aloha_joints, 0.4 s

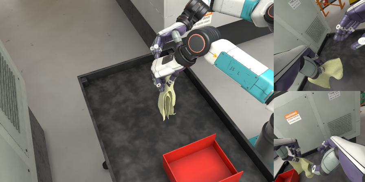R joints 60 72 -34 130 59 -55 107, 543 -196 1088, 40 77 -49, 89 -46 -1, 50, tips 15 15 122, 21 80 123, 4 80 123, -13 80 120, -28 82 106. L joints 114 15 -85 81 84 -70 35, 600 -94 1076, 0 0 -100, -82 57 0, 1, tips 16 -35 123, 23 -51 120, 6 -51 124, -13 -49 120, -28 -50 106. Torso joints 303. Camera 853 438 1698, -19 -64 -74, -93 36 -8
[1.991, 0.262, -1.490, 1.419, 1.472, -1.228, 0.617, 0.01, 0.016, -0.035, 0.123, 0.023, -0.051, 0.120, 0.006, -0.051, 0.124, -0.013, -0.049, 0.120, -0.028, -0.050, 0.106, 1.047, 1.256, -0.586, 2.260, 1.034, -0.963, 1.871, 0.53, 0.015, 0.015, 0.122, 0.021, 0.080, 0.123, 0.004, 0.080, 0.123, -0.013, 0.080, 0.120, -0.028, 0.082, 0.106, 0.303]

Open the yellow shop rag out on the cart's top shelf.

[1.991, 0.261, -1.490, 1.420, 1.472, -1.229, 0.618, 0.00, 0.018, -0.060, 0.112, 0.020, -0.040, 0.116, 0.005, -0.042, 0.120, -0.013, -0.048, 0.120, -0.028, -0.050, 0.106, 1.047, 1.256, -0.586, 2.260, 1.034, -0.962, 1.871, 0.54, 0.015, 0.015, 0.122, 0.021, 0.079, 0.123, 0.004, 0.079, 0.123, -0.013, 0.080, 0.120, -0.028, 0.081, 0.107, 0.303]
